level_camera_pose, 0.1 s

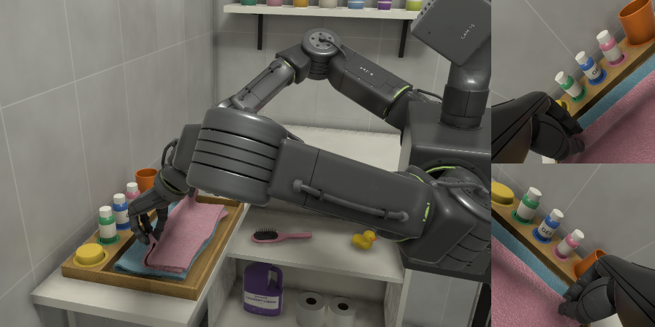R -129 465 933, 1 100 0, -97 1 24, 1, tips 14 29 105, 16 43 106, 3 41 104, -11 38 103, -24 40 91. L -173 466 748, 1 100 0, 97 -1 -24, 1, tips 10 -30 105, 18 -43 106, 4 -44 106, -11 -38 103, -24 -40 92. Base. Camera 538, 1 39 92, 100 -2 0
R468616483501600500403501524001t500500500i500500500m500500500r500500500l500500500 L457617437501600500597499476001t500500500i500500500m500500500r500500500l500500500 B500500500

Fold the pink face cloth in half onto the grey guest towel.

R463622485500600500403500524000t500517494i500489496m501499499 L452622438500600500597500476000t504484494i499507497m500505498
